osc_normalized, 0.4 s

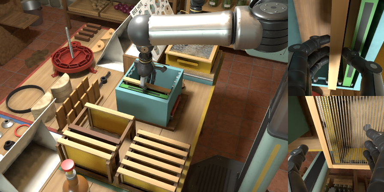R 396 -345 244, 2 18 -98, -9 -98 -18, 110, tips 0 -65 145, 23 63 147, 0 63 147, -23 63 147. L 505 33 191, 0 -6 -100, 0 100 -6, 19, tips 0 18 144, 23 -18 147, 0 -19 146, -23 -19 146. Base. Camera 135 979 1084, 27 -67 -69, -93 -37 -1

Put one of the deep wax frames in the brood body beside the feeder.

[0.000, 0.000, 0.000, 0.000, 0.000, 0.000, -0.74, 0.000, 0.000, 0.000, 0.000, 0.000, 0.000, 0.000, 0.000, 0.000, 0.000, 0.000, 0.000, 0.002, 0.002, 0.006, 0.000, 0.000, 0.000, 0.59, 0.000, 0.028, 0.004, 0.000, -0.014, 0.003, 0.000, -0.021, 0.002, 0.000, -0.008, 0.001, 0.000, 0.000, 0.000]
